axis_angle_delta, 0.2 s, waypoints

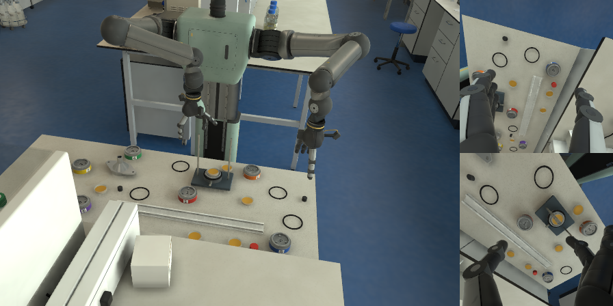R 330 -28 292, 0 0 -100, -79 62 0, 99, tips 0 -59 145, 23 103 129, 0 58 147, -23 103 129. L 484 430 334, 0 -1 -100, 98 18 0, 126, tips 0 76 145, 23 -74 147, 0 -74 147, -23 -74 147. Base. Camera 1661 288 1162, -81 -9 -58, -16 98 7

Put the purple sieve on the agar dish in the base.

right position: 2.7 -4.4 -1.3; rotation: -0.09 -0.07 -0.99 2.3; gripper: 10.2; thumb: 0.0 -0.2 0.0; index: 0.0 0.0 0.1; middle: 0.0 0.1 0.0; ring: 0.0 0.0 0.1
left position: 0.0 0.1 0.0; rotation: -0.80 -0.51 0.31 0.1
base: 0.0 0.0 0.0
